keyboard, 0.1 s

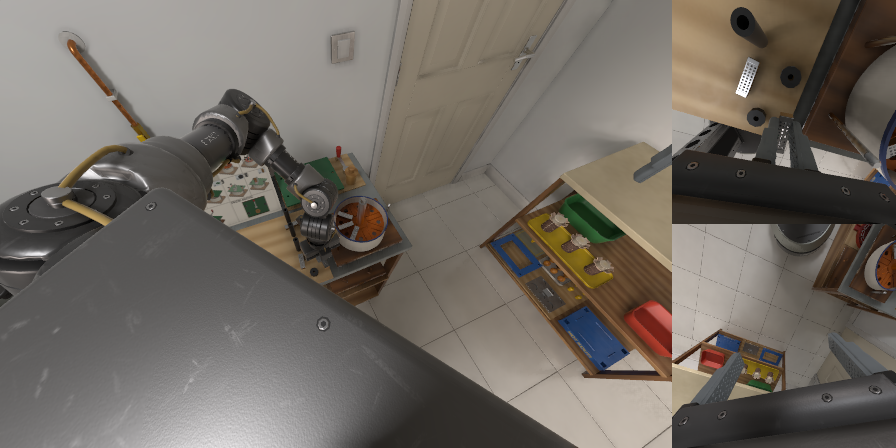R 526 278 224, 0 100 0, -85 0 53, 110. L -47 742 315, 0 100 1, 88 -1 47, 15. Base. Head 32 59. Camera 814, 0 86 51, 100 0 0

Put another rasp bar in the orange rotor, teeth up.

L> a1 r18 w7 x7
